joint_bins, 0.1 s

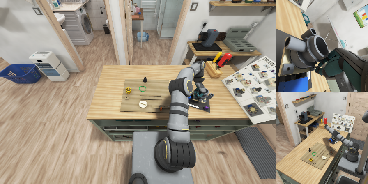R joints 4 65 -50 57 11 101 108, 415 -268 91, -15 16 -98, -91 -40 7, 0, tips 13 30 104, 14 48 105, 6 37 59. Torso joints 592. Base. Head 0 53. Camera 14 158 676, 60 0 -80, 0 -100 0

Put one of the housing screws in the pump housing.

129 129 128 126 128 128 128 0 128 128 128 128 128 128 128 128 128 128 128 128 128 128 128
